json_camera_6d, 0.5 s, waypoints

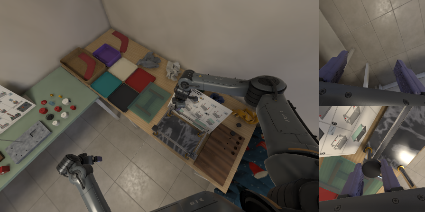R 126 1 826, 0 38 92, 10 92 -38, 36. L -420 349 748, 0 38 92, -96 27 -11, 94. Base. Head -17 68. Camera 1028, 0 -38 -92
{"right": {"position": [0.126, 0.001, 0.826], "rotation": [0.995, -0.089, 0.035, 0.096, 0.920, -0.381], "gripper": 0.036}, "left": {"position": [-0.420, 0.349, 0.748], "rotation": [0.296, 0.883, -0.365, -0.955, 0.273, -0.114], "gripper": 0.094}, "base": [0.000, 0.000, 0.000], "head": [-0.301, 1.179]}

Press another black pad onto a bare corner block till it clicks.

{"right": {"position": [0.089, -0.009, 0.853], "rotation": [0.990, -0.129, 0.051, 0.139, 0.915, -0.379], "gripper": 0.026}, "left": {"position": [-0.420, 0.349, 0.747], "rotation": [0.296, 0.883, -0.364, -0.955, 0.274, -0.113], "gripper": 0.094}, "base": [0.000, 0.000, 0.000], "head": [-0.300, 1.179]}
